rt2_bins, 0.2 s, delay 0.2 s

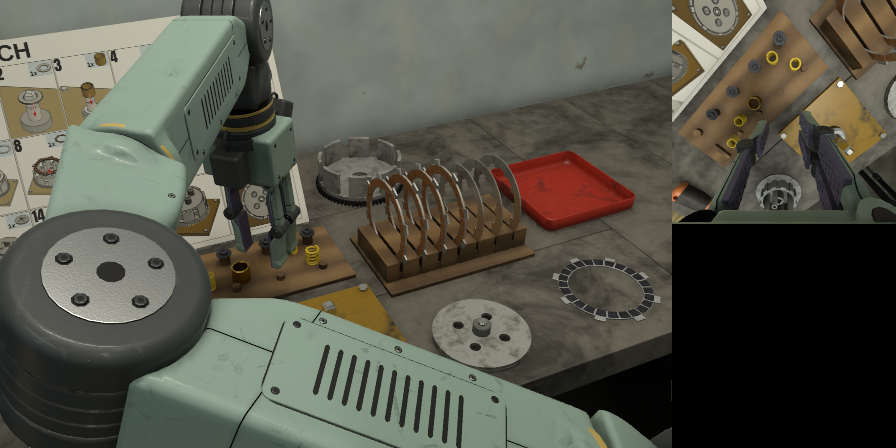R 741 52 94, 2 -5 -100, -81 -59 1, 38. Base. Camera 167 286 538, 71 -41 -57, -51 -86 -3

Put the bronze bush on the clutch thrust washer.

0 141 131 117 129 129 138 177 128 128 128
